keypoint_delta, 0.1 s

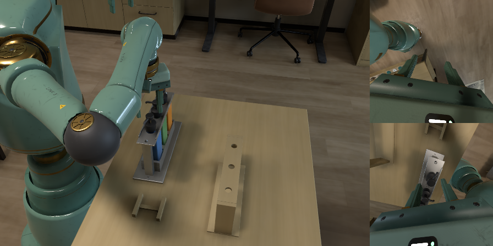R -96 565 703, 1 100 0, -94 1 -33, 47. L -223 483 1184, -9 99 9, 71 0 70, 68. Base. Camera 776, 0 66 75, 100 0 0

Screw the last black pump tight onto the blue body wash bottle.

R501497501482501524516500472 L500500500 B500500500
